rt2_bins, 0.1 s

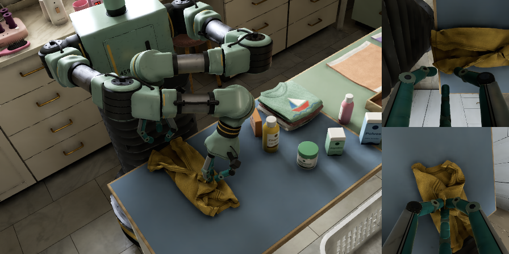R 527 39 876, 6 -42 -91, -67 -69 27, 2, tips 0 -11 144, 8 3 143, -7 3 143. L 346 -37 930, 1 -9 -100, 79 61 -4, 39, tips 0 28 147, 24 -14 147, -24 -14 147. Base. Camera 1124 -199 1704, -68 23 -70, 43 89 -12

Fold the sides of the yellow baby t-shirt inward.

0 128 128 129 129 129 128 244 128 128 128 128 128 128 128 128 128 128 128 128 128 128 128 184 128 128 128 128 128 128 128 128 128 128 128 128
